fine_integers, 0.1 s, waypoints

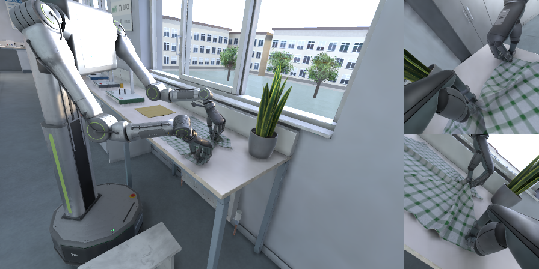R 692 -167 867, 4 4 -100, 68 73 5, 0, tips 17 53 146, 25 60 150, 7 58 148, -15 57 144, -33 60 130. L 754 39 911, 0 -1 -100, -70 71 -1, 0, tips 18 -48 148, 26 -61 150, 3 -56 149, -14 -57 145, -33 -60 130. Camera 738 -1000 1380, -4 91 -41, 99 8 9
69249,-16708,86737,11391,29015,735,0,1691,5266,14639,2478,5998,14951,660,5820,14850,-1521,5706,14435,-3309,6007,13004,75425,3898,91137,-11963,29043,-100,0,1772,-4779,14778,2602,-6143,15001,258,-5649,14883,-1444,-5715,14493,-3319,-5974,13017

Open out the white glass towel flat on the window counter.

67892,-18075,86415,11894,28852,628,0,2308,8669,12775,2268,3684,13879,558,4851,14307,-1513,5680,14422,-3303,6002,13005,75781,3494,88367,-12147,28939,-114,0,2335,-8758,12696,2310,-3776,13876,573,-4612,14294,-1444,-5736,14504,-3314,-5970,13017
